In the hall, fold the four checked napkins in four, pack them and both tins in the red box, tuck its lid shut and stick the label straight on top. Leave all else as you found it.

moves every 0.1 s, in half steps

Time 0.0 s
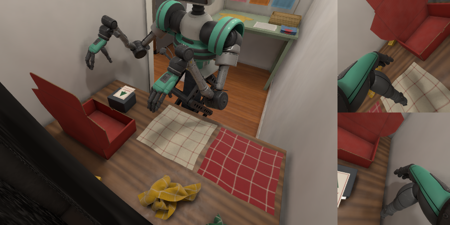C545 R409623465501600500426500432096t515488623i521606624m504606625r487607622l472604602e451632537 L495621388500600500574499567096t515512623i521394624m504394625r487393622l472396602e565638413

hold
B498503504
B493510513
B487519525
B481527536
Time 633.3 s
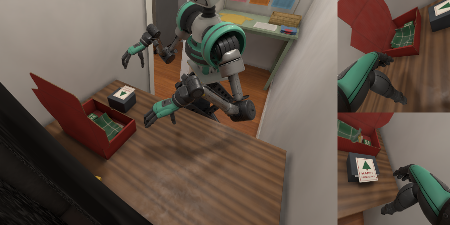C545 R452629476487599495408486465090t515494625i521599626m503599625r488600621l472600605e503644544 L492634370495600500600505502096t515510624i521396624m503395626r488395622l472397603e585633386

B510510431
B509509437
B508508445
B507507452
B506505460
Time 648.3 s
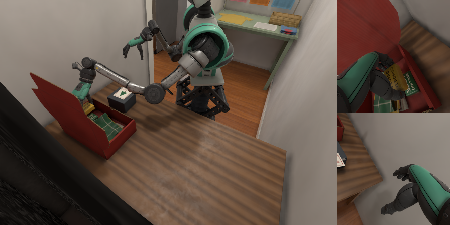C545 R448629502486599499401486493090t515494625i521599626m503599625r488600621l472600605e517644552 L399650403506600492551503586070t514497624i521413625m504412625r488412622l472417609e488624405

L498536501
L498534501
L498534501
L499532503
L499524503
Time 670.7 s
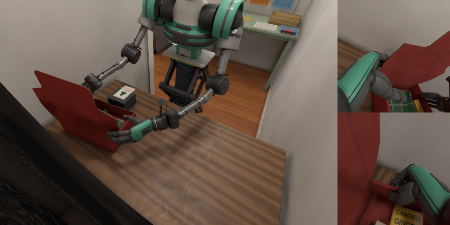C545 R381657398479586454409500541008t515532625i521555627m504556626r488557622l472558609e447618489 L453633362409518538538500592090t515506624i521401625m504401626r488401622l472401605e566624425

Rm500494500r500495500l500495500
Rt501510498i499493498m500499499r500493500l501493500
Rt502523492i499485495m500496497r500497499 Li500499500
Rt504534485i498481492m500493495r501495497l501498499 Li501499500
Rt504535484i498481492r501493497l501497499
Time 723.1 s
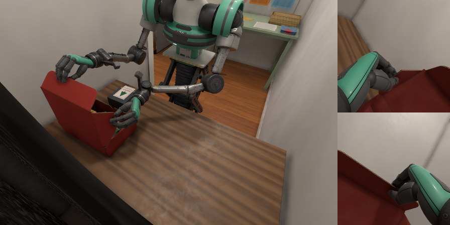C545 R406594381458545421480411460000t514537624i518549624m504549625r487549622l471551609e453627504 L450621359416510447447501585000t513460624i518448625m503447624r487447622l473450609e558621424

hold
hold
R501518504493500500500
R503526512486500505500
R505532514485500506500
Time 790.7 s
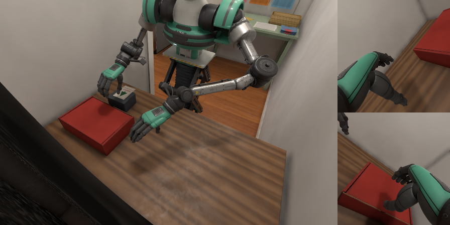C545 R438627406483594471452466419061t515509625i521584625m504584625r488585622l472587609e447626517 L483636355472594482581533549096t515512623i521394624m504394626r487393622l472396602e595588397

L578492529496478505500
L578492529496478505500
L578492529496480505500
L580490528496480505500
L580490528496478505500
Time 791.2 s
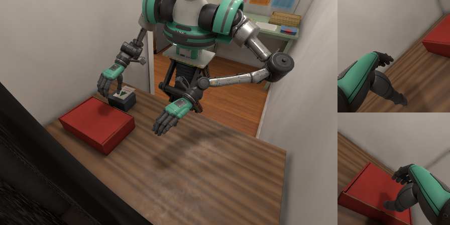C545 R438627406483594471452466419061t515509625i521584625m504584625r488585622l472587609e447626517 L503633362471592473568539562096t515512623i521394624m504394626r487393622l472396602e615587406

L578492529498478504500
L572492528498480504500
L546494517498488504500
hold
hold
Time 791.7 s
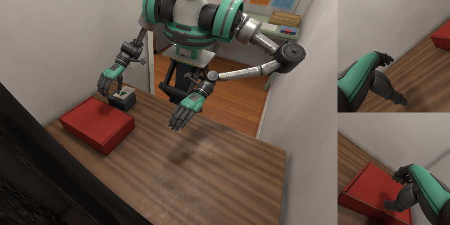C545 R438627406483594471452466419061t515509625i521584625m504584625r488585622l472587609e447626517 L515631366472590468559543568096t515512623i521394624m504394626r487393622l472396602e626580412

L500502500
hold
hold
hold
hold
R500498500 L499498498
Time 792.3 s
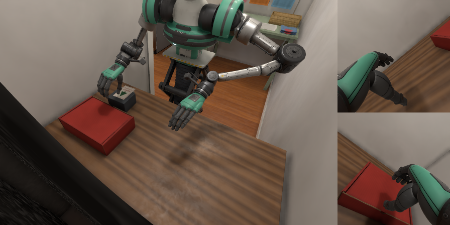C545 R438627406483594471452466419061t515509625i521584625m504584625r488585622l472587609e447626517 L515632366472590468559543568096t515512623i521394624m504394626r487393622l472396602e626580412

R500490500e509494499 L499490498e498494501
R500474500e520484498 L500474500e500488507
R501458502e528470498 L501458502e502478511
R501448502e527464496 L501448502e501474512
R501444502e523460494 L501444502e501470512
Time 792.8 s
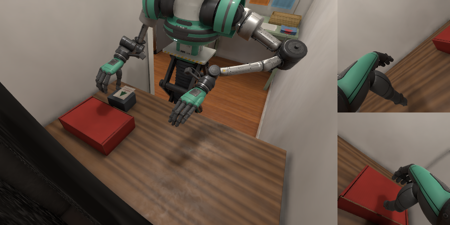C545 R438619406483594470452466419061t515509625i521584625m504584625r488585622l472587609e451621516 L515623366472590468559543568096t515512623i521394624m504394626r487393622l472396602e627576414

R498452501e519460496 L500452500e500472510
R497458499e517460500 L500458500e500474510
R499462498e517460500 L500462500e500474510
R500460500e517460500 L500460500e498474511
R501460502e519462499 L500460500e498478511
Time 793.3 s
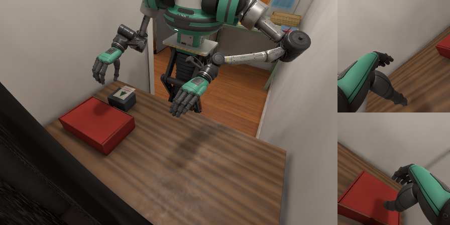C545 R438607406483594471452466419061t515509625i521584625m504584625r488585622l472587609e456610515 L515611366472591468559542568096t515512623i521394624m504394626r487393622l472396602e627568417

R501466502e520464501 L500466500e497486514
R500480500e521472502 L500480500e497498517
Re518488502 Le497508514
hold
hold
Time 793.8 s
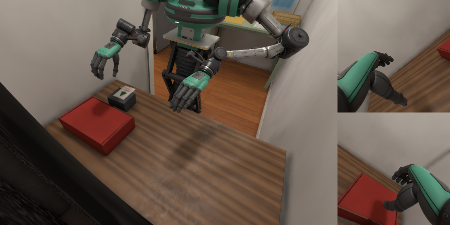C545 R438603406483594471452466419061t515509625i521584625m504584625r488585622l472587609e460605516 L515607366472591468559542568096t515512623i521394624m504394626r487393622l472396602e626567420

hold
hold
hold
hold
R502502499
R502510499497496499500
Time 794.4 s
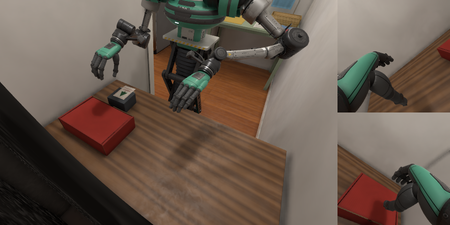C545 R438603406483594470452466419061t515509625i521584625m504584625r488585622l472587609e460605515 L515607366472590468559543568096t515512623i521394624m504394626r487393622l472396602e626568420

R504520499493494500500e515506521
R506528501490492500500e526510531
R509536503487492499500e532512536
R512542507484490501500e534512547
R513548513480490502500e540510555
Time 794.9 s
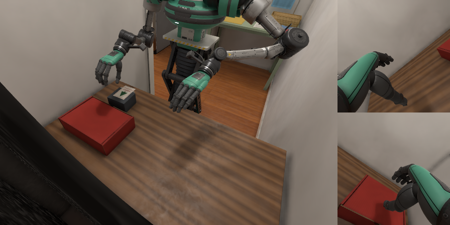C545 R440612406486590459459456420061t515509625i521584625m504584625r488585622l472587609e466607524 L515607366472591468559543568096t515512623i521394624m504394626r487393622l472396602e626568420

R515550521478490503500e547506562
R514552531478492503500e551502567
R516552540476494504500e554496572
R515552550473496506500e558490574
R514548563473498506500e559482576
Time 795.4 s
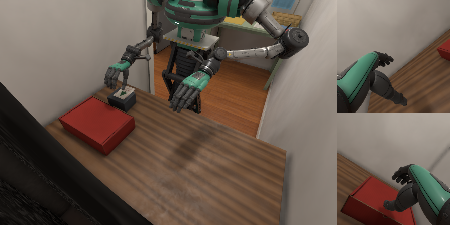C545 R444625415485578439465438430061t515509625i521584625m504584625r488585622l472587609e480607541 L515607366472590468559543568096t515512623i521394624m504394626r487393622l472396602e626567420

R513542576474502508500
R513534586474504511500
R515530592476506514500
R514522597479506515500
R515514599480508516500e545458559
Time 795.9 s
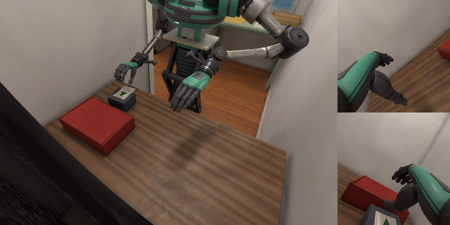C545 R447632439474561425471421446061t515509625i521584625m504584625r488585622l472587609e495598561 L515607366472590468559543568096t515512623i521394624m504394626r487393622l472396602e626567420

R515508596481508515500
R513502593486508515500
R513498583487508513500
R513494571489506512500
R511494558492506510500
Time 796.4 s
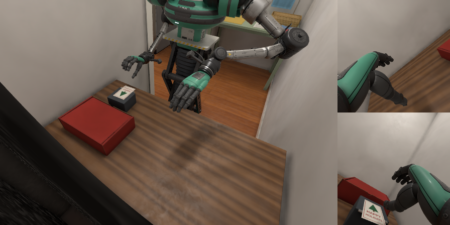C545 R450631461462547420478412459061t515509625i521584625m504584625r488585622l472587609e504587572 L515607366472590468559543568096t515512623i521394624m504394626r487393622l472396602e626567420

R508494543494504509500
R505496525496502505500
hold
R498500501
hold
hold
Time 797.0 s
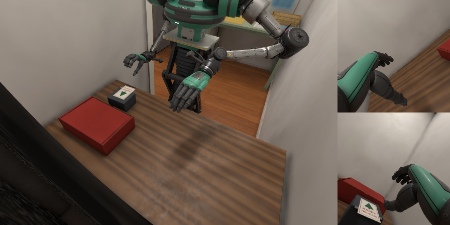C545 R451631466459544420480410461061t515509625i521584625m504584625r488585622l472587609e506584574 L515607366472590468559543568096t515512623i521394624m504394626r487393622l472396602e626567420

hold
hold
hold
hold
R499498498
hold
hold
hold
hold
hold
hold
hold
hold
hold
hold
R500500500
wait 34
R502520499495500503500t500501500i500499500m500499500r500499500l500498500e482512495
R501540497491500504500t500506500i500493500m500493500r500493500l500492500e465526488
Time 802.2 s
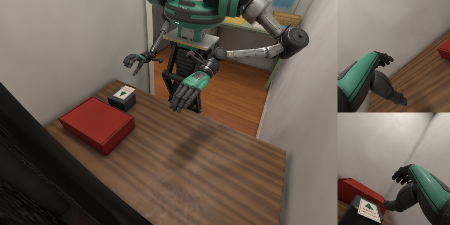C545 R451632466459543420481410462060t515509625i521584625m504584625r488585622l472586609e505585574 L515607366472590468559543568096t515512623i521394624m504394626r487393622l472396602e626567420

R499548496491500504500t500511500i500488500m500488500r500488500l500487500e460532481
R498548497491500504500t500511500i500488500m500488500r500488500l500488500e461532478
R501550497491500504500t500510500i500495500m500495500r500495500l500494500e460532474
R501548497492500506500t500503500i500496500m500496500r500496500l500498500e461532471
R498540497493500505500t500503500e472528470
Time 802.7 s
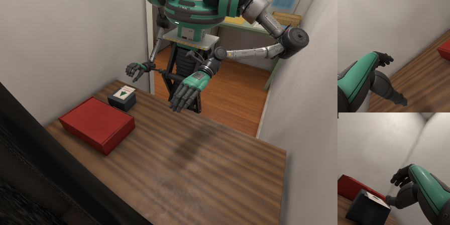C545 R451645465457533416485406471034t515523625i521571625m504571625r488572622l472572609e494594568 L515607366472590468559543568096t515512623i521394624m504394626r487393622l472396602e626567420

R497532495495500503500t500506498i500496499m500497499e484524472
R498528494494500502500t500502500i500499500m500499500e485520474
R497528495495500503500e479520473
R497528495495500503500e478518471
R497526495497500502500e479516473
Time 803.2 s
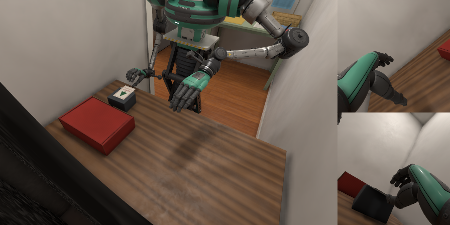C545 R450653464456527414488404476030t515525625i521569625m504569625r488570622l472572609e489599560 L515606366472590468559543568096t515512623i521394624m504394626r487393622l472396602e626567420

R498516497
R499506498500500500500
hold
hold
hold
hold
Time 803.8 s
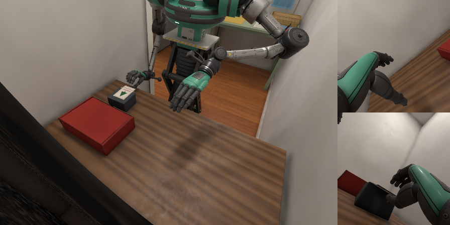C545 R450655463456526414488403477030t515525625i521569625m504569625r488570622l472572609e488601558 L515607366472590468559543568096t515512623i521394624m504394626r487393622l472396602e626567420

hold
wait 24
R495500493497500502500
R493502486492500503500
R490502482492500503500
R492502481493500505500
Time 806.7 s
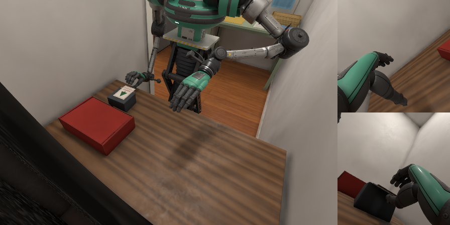C545 R448655461455522413490402481030t515525625i521569625m504569625r488570622l472572609e486602554 L515607366472590468559543568096t515512623i521394624m504394626r487393622l472396602e626567420

R493502483493500505500
R491502484492500503500e481512476
R491502484492500503500e477510477
R490502485493500505500e480508478
R493500490e489504484
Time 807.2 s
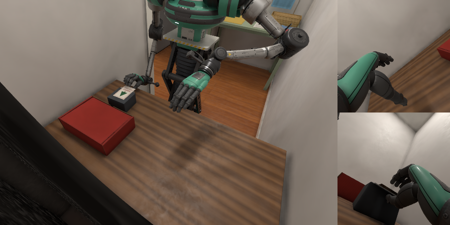C545 R446655456455514412494401487030t515525625i521569625m504569625r488570622l472572609e482606547 L515607366472590468559543568096t515512623i521394624m504394626r487393622l472396602e626568420

hold
hold
hold
hold
Rt501508500i500493500m500493500
Rt502518499i501492500m500490499
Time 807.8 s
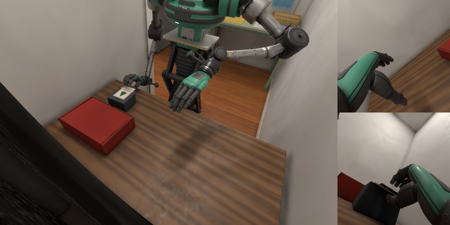C545 R446655456455514412494401488026t516526625i521567625m504567625r488570622l472572609e481606547 L515607366472590468559543568096t515512623i521394624m504394626r487393622l472396602e626567420

Rt502518498i501491499m500490498
Ri500490498m500489497
Ri499490497m501489496
Rt500503499i499490497m501490496
Rt500506498i499490497m501489494
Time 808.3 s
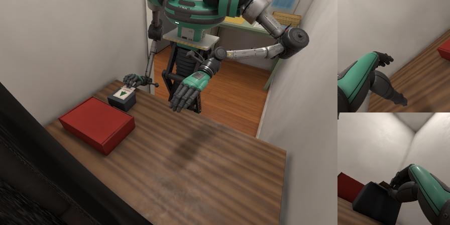C545 R446655456455514412494401487000t517541624i521554623m505553623r488570622l472572609e481606547 L515607366472590468559543568096t515512623i521394624m504394626r487393622l472396602e626567420

Rt499510496i499490496m500488492
Rt499515494i499488495m500488492
Rt500520492i499487494m501489493
R500500500t500523490
Rt499526488i499487493m500490494
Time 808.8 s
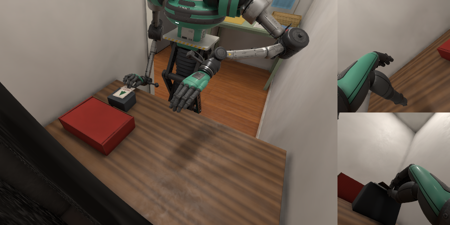C545 R446655456455514412494401488000t517539624i520550623m505548620r488570622l472572609e481606547 L515607366472590468559543568096t515512623i521394624m504394626r487393622l472396602e626567420

hold
hold
Rt496508497i499496498m499500500
Rt496513495i499494496
Rt497518493i499493496m499499500
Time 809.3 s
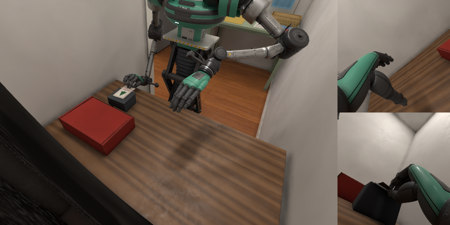C545 R446655456455514412494401487000t516540624i520551623m504549620r488570622l472572609e482606547 L515607366472590468559543568096t515512623i521394624m504394626r487393622l472396602e626567420

Rt498522491i500490495
Rt499526489i500488494m500496500
Rt500528486m501493498
hold
hold
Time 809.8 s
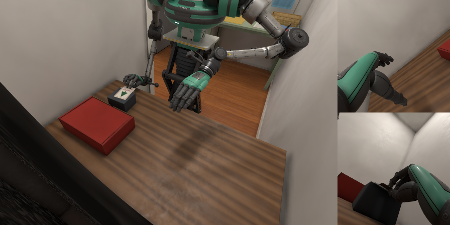C545 R446655456455514412494401488000t516541624i524551623m503551622r488570622l472572609e482606547 L515607366472590468559543568096t515512623i521394624m504394626r487393622l472396602e626567420

Rt496506497i497495498m501496497
Rt496509496i497492497m501495496
R501496502t497514493i497491496m501494495
R501492502t498519490i498490495m501493494
R501492504t500524488i498489494m501492494
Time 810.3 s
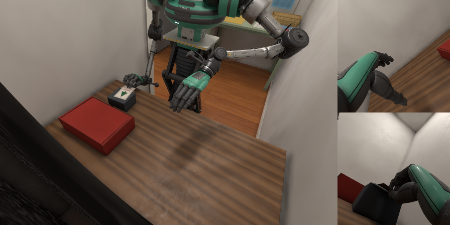C545 R446654456455514412494401488000t514539624i521550622m505549620r488570622l472572609e482605547 L515607366472591468559543568096t515512623i521394624m504394626r487393622l472396602e626567420

R502490506t501529486i499488494m500491494
R503484508
R502478503i498498499m498497500
R501474502i498499499m498495499
R500474500i497497498m498493499
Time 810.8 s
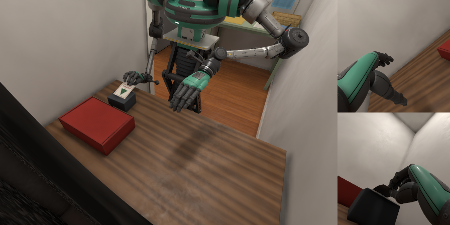C545 R447650457455514412494401487000t513542623i523551623m507552622r488570622l472572609e483604552 L515607366472590468559543568096t515512623i521394624m504394626r487393622l472396602e626567420

R497470492502500499500i497492496m498492498
R495466486503500498500i496489495m498491497
R493462483505500497500m498489495
R493462483505500497500
R495464482506500498500
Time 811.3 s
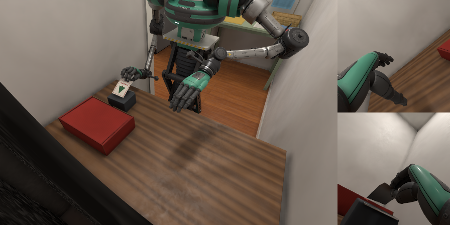C545 R445641453455518413491402484000t511542623i520551623m504552623r488570622l472572609e483601558 L515607366472590468559543568096t515512623i521394624m504394626r487393622l472396602e626567420

R496464483504500499500
R496476491503500498500
hold
hold
hold
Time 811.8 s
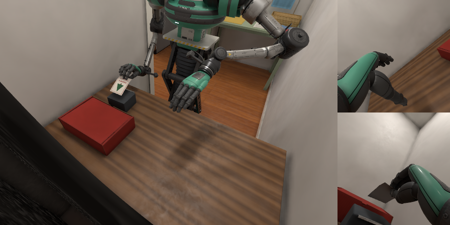C545 R445636451455521413490402481000t511542623i520551623m504552623r488570622l472572609e484599561 L515607366472590468559543568096t515512623i521394624m504394626r487393622l472396602e626567420

hold
hold
hold
hold
hold
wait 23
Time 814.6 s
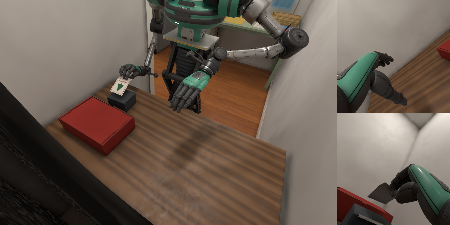C545 R445636451455521413490402481000t511542623i520551623m504552623r488570622l472572609e484599561 L515607366472590468559543568096t515512623i521394624m504394626r487393622l472396602e626567420

R499498496
R491496477501502497500
R485492457504506495500
R481490448505506494500
R480490446504506492500
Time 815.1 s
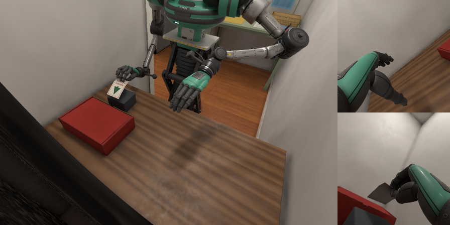C545 R441635442453525415486403479000t511542623i520551623m504552623r488570622l472572609e485602557 L515607366472590468559543568096t515512623i521394624m504394626r487393622l472396602e626567420

R480490446504506492500
R479490449504506492500e497514468
R479490449504508492500e488512469
R481490448505508494500e486512466
R481490448505506494500e488512465
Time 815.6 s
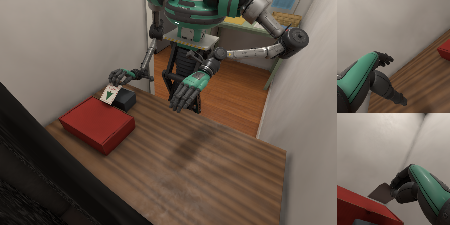C545 R436633428450531419478405477000t511542623i520551623m504552623r488570622l472572609e484605547 L515606366472590468559543568096t515512623i521394624m504394626r487393622l472396602e626567420

R480490446504506492500e487512463
R478494447505504494500e481510462
R475498449507502495500
R473502450507500495500
R473502450505500497500
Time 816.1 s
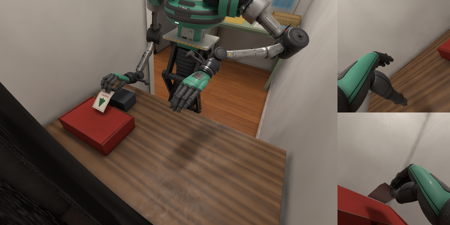C545 R430633414450538422473408472000t511542623i520551623m504552623r488570622l472572609e480608536 L515607366472590468559543568096t515512623i521394624m504394626r487393622l472396602e626567420

R474502448505500497500
R474502448507500495500
R475502449508500497500
R475502449506500498500
R475502449505500497500
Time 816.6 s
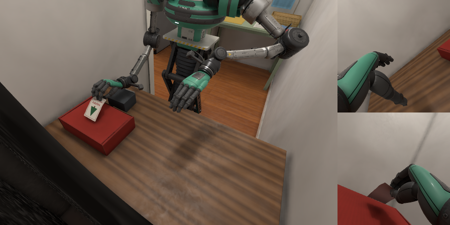C545 R423634400451543424471410468000t511542623i520551623m504552623r488570622l472572609e476609523 L515607366472590468559543568096t515512623i521394624m504394626r487393622l472396602e626567420

R474500452505500497500
R484500470505500497500
hold
hold
hold
